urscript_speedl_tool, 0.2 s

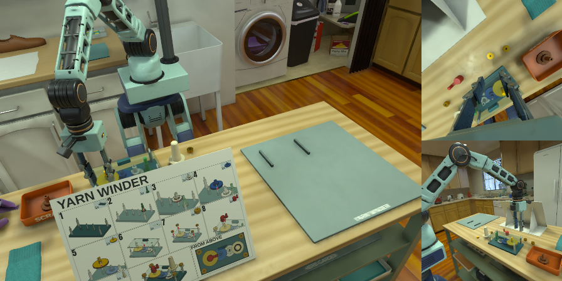R -359 617 647, 0 100 1, -100 0 -2, 42. Base. Camera 740, -4 61 79, 100 6 0

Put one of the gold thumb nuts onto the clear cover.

speedl(in_tool([0.154, 0.039, 0.122, 0.01, -0.01, -1.80]), a=5)
rq_move(177)
set_base([0.000, 0.000, 0.00])
